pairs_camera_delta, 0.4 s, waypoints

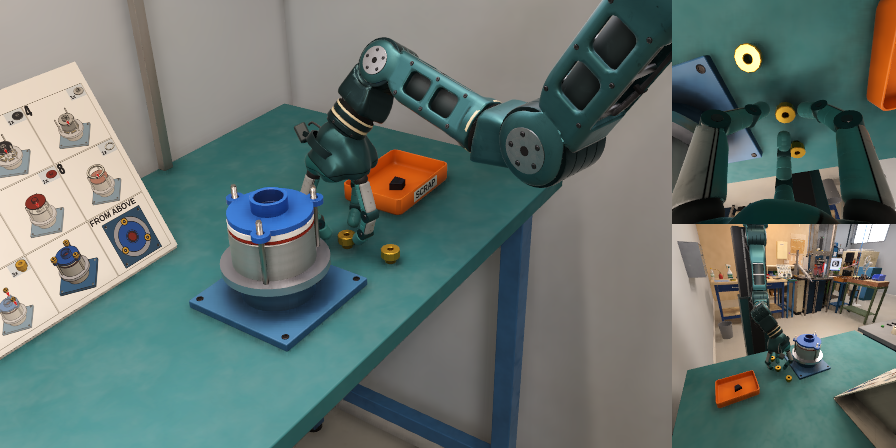R 15 4 1175, 6 86 51, 99 -12 9, 39, tips 0 -28 153, 24 14 153, -24 14 153. Base. Camera 1494, -6 -86 -51

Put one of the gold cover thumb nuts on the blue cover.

position x=+0 y=+12 z=+8 rotation rx=+0.2 ry=-0.2 rz=+0.1 thumb thumb_x=+0 thumb_y=+1 thumb_z=-1 index index_x=+0 index_y=+0 index_z=+0 middle middle_x=+0 middle_y=+0 middle_z=+0 | base forward=+0 left=+0 turn_left=+0.0
